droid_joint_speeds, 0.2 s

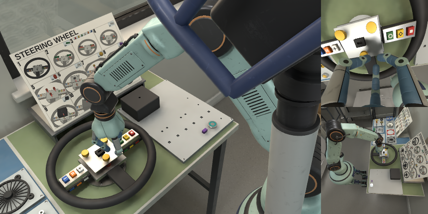R joints -21 22 102 -4 47 161, 443 170 109, 0 0 -100, -74 -67 0, 20, tips 0 -18 145, 17 5 145, -13 12 145. Torso joints 255. Base. Camera -85 494 823, 51 -53 -68, -75 -66 -5

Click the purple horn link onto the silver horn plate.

[0.30, -0.27, 0.46, 0.05, -0.21, -0.75, 0.83, 0.000, -0.006, 0.003, 0.000, 0.005, 0.003, -0.005, -0.002, 0.002, 0.000, 0.000, 0.000, 0.00]
